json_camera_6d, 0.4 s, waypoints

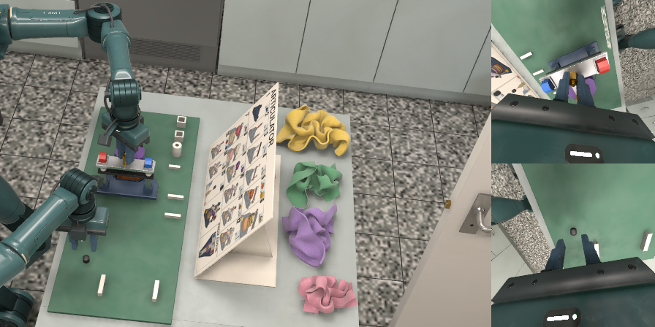R -366 184 1757, -10 66 74, 99 10 4, 32. L -286 -18 1852, -10 66 75, -77 -53 36, 15. Base. Camera 1543, 10 -66 -75
{"right": {"position": [-0.366, 0.184, 1.757], "rotation": [0.049, -0.744, 0.666, 0.994, 0.102, 0.040], "gripper": 0.032}, "left": {"position": [-0.286, -0.018, 1.852], "rotation": [-0.635, 0.537, -0.555, -0.766, -0.531, 0.362], "gripper": 0.015}, "base": [0.000, 0.000, 0.000]}

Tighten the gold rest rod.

{"right": {"position": [-0.366, 0.185, 1.757], "rotation": [0.049, -0.744, 0.666, 0.994, 0.102, 0.040], "gripper": 0.032}, "left": {"position": [-0.286, -0.018, 1.852], "rotation": [-0.628, 0.541, -0.559, -0.772, -0.527, 0.357], "gripper": 0.000}, "base": [0.000, 0.000, 0.000]}
